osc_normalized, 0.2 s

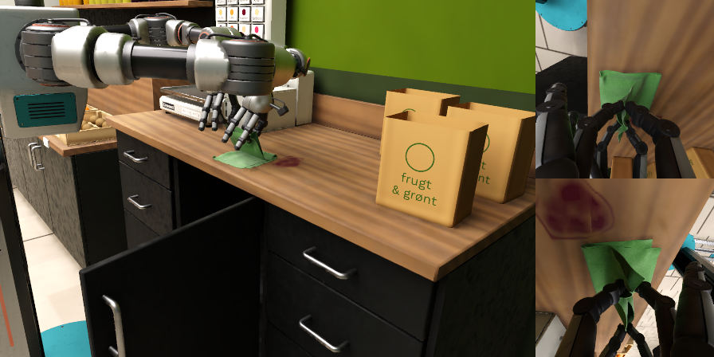R 556 -153 956, -9 24 -97, -91 -40 -1, 0, tips 0 -7 146, 23 90 139, 0 10 148, -23 90 138. L 522 -67 984, 7 -22 -97, 94 34 0, 0, tips 0 9 145, 23 -86 142, 0 -6 148, -23 -77 146. Base. Camera 6 -1209 1264, 47 82 -34, 87 -49 2

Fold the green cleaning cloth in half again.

[0.119, 0.004, 0.157, -0.015, 0.017, -0.095, 1.00, 0.000, 0.000, 0.000, 0.000, 0.000, 0.000, 0.000, 0.000, 0.000, 0.000, -0.028, 0.019, 0.139, 0.032, 0.151, 0.009, -0.006, -0.028, 1.00, 0.000, 0.000, 0.000, 0.000, 0.000, 0.000, 0.000, 0.000, 0.000, 0.000, 0.000, 0.000, 0.000, 0.000, 0.000]
